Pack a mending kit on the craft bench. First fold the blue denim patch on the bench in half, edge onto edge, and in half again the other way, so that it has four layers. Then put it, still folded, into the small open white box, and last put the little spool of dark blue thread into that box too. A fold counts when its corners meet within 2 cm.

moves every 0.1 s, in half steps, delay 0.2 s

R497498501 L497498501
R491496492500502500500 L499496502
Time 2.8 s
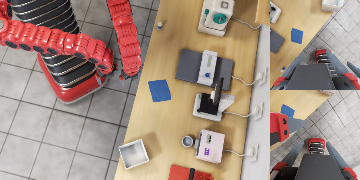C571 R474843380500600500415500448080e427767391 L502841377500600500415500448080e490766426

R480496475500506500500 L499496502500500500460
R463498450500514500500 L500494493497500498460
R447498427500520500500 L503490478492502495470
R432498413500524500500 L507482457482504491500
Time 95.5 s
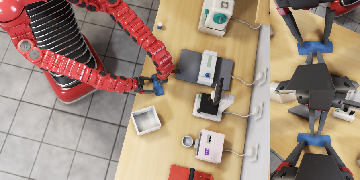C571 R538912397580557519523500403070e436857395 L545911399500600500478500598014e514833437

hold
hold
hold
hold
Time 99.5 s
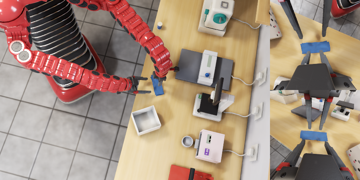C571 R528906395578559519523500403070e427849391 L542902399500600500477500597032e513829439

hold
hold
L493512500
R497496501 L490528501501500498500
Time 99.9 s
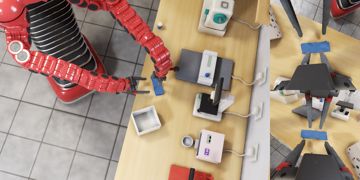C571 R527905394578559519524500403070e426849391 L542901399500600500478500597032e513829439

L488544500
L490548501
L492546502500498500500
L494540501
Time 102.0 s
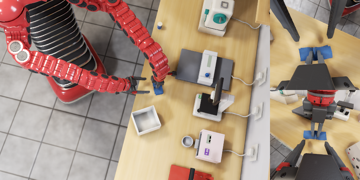C571 R526905394578559519524500403070e426849391 L541914397500600500477500597015e512835437

hold
L497502498
hold
hold
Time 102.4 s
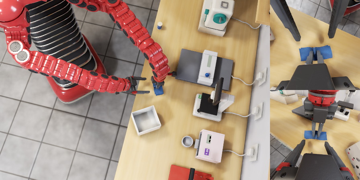C571 R526905394578559519524500403070e426849391 L541914397500600500477500597013e512835436

L497502498500502500494
L498502496500502500494
L498502496500502500494
L498502496500500500500
hold
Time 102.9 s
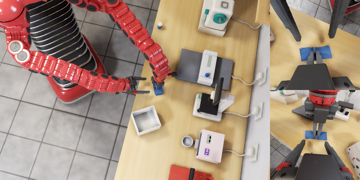C571 R526905394578559519524500403070e426849391 L541914396500600500477500597007e512835436

hold
L497502501
hold
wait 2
L497482501490498501500
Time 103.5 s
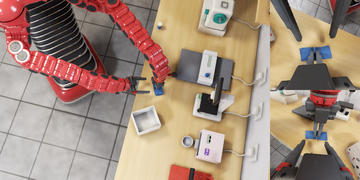C571 R526905394578559519524500403070e426849391 L541914396500600500477500597007e512835435

L497458501480496501500
L499428502466492502500
L497414501456492502500
L500428493453492503500
L501458484456494505500
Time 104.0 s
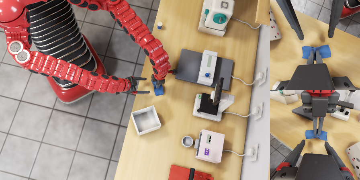C571 R527905394578559519524500403070e426849391 L541909396500600491475509596007e512835443

L503484478462494504500e483562534
L504490476462494504500e468584508
L503492481463492502500e457588493
R497496501 L502496482463494502500e457582489
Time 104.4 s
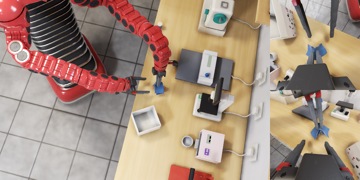C571 R526905394578559519524500403070e426849391 L541900393500594465471533590007e510841455

L501498479458492502490e458578487
L505498474451492502500e463586490
L505496470446490503500e466592497
L504498469446490503500
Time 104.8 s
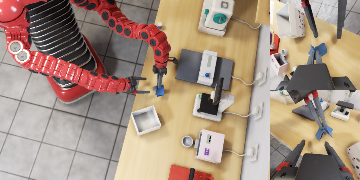C571 R527905394578559519524500403070e426849391 L543898390500583445467552579004e503855454

L504496469444490502500
L505494470444490502500
L500502493454492501500
R497496501 L494516524468494501500
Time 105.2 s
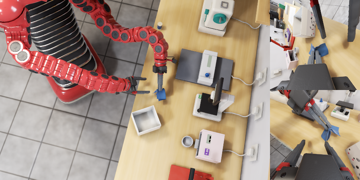C571 R527905394578559519524500403070e426849391 L544898384503562421462573556003e497870455

L485528552
L482534565e476552525
L482534565502502494500e480544523
R497498501 L483536563506502487500
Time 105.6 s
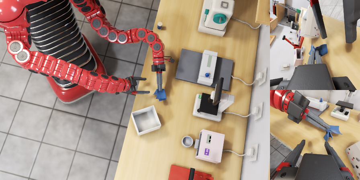C571 R526905394578559519524500403070e426849391 L543901386506543410459584537003e491880458

L485532550514504478500
L489522536527504470500
R497496501 L490518522536506466500
L494514517543506466500
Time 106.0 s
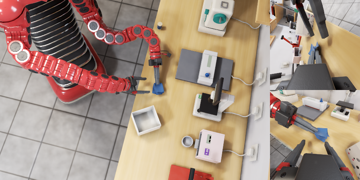C571 R527905394578559519524500403070e426849391 L541907398509545411465585539003e487887461

L496510514549506477500
L496506509554504490500e517458456
L500504507557502504500e522424433
L499504504557500511500e520398418
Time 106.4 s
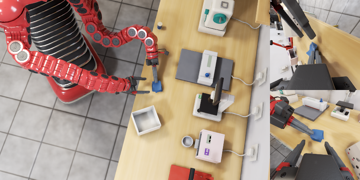C571 R526905394578559519524500403070e426849391 L539911401516562423482578559003e483887458

L497502505556500513500
L495498508555500512500
L496498509548500507500
L497498508536500507500
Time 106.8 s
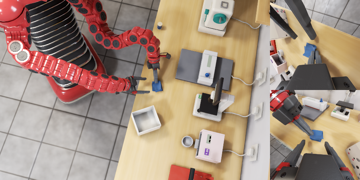C571 R527905394578559519524500403070e426849391 L540912402513582444480557579003e487873446

R499498502 L498500506524500504500
hold
hold
hold
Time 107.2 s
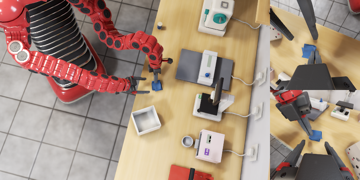C571 R526905394578559519524500403070e426849391 L539912403507595470478531592003e491863441

L498496499514500504500
L498496496529500507500e553450503
L498498499541502510500
L498500503541500510514
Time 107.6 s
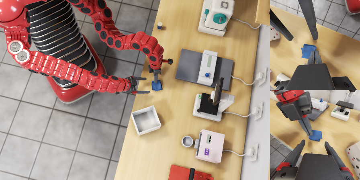C571 R526905394578559519524500403070e426849391 L539912403507596472478529593003e492862441

L498498503531498508500
L497496501e534462491
L496492499e519474503
L496488502500500500500e513478509
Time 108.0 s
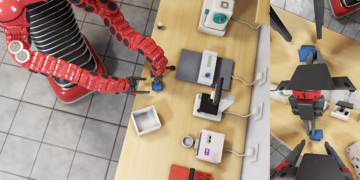C571 R526905394578559519524500403070e426849391 L539913403501600497477503597017e504851439

L496480502e513478506
L497472501e511474505
L499466502e513470506
L498466503e512468508
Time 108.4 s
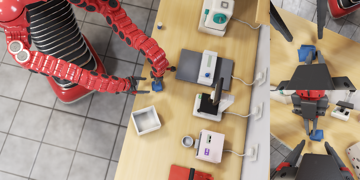C571 R526905394578559519524500403070e426849391 L539911403500600500476500597017e507846440

L496474502e511478502
hold
hold
hold
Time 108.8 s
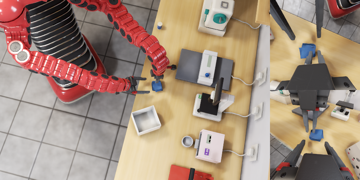C571 R527905394578559519524500403070e426849391 L539906403500600500476500597017e508841442

hold
L499502502500502500515
L500506500e510494499
L501514498e511490502
L503518499e514486504
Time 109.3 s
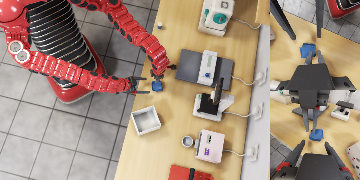C571 R527905394578559519524500403070e426849391 L539906403500600500476500597017e508841442

L499522502e511490505
L499522502e509494504
L497516501e506492502
L497510501e507492500
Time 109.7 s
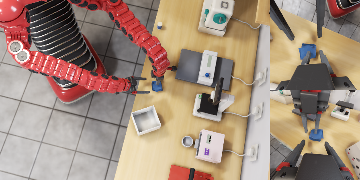C571 R527905394578559519524500403070e426849391 L540909403500600500477500597032e510839442

Le506494499
L496502502500500500500
hold
L496498502500500500468
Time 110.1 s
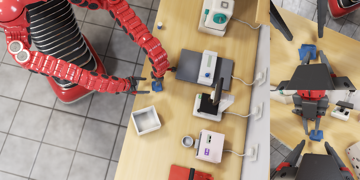C571 R527905394578559519524500403070e426849391 L540912403500600500477500597032e511838443

hold
hold
hold
hold
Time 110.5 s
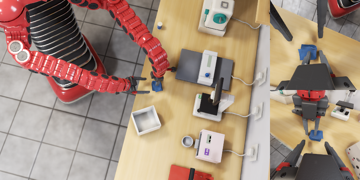C571 R527905394578559519524500403070e426849391 L540912403500600500477500597029e511838443

hold
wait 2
L498484499
L499468494501500498500
L500448488
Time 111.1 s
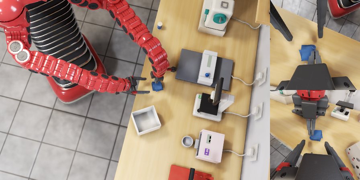C571 R526905394578559519524500403070e426849391 L540912403500600500477500597002e511838443

L501438484
Re499502497 L501438484e510440478
L500448488
L501466496
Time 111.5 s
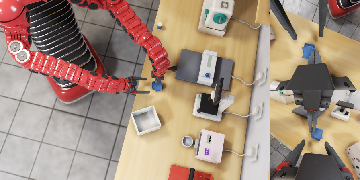C571 R527905394578559519524500403070e426849391 L540905401500600500477500597002e511834441

L497484498
hold
hold
hold
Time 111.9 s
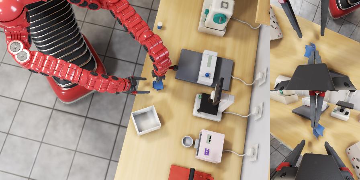C571 R527905394578559519524500403070e426849391 L541899399500600500477500597002e512827440

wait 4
L498498503
hold
hold
L497496501
hold
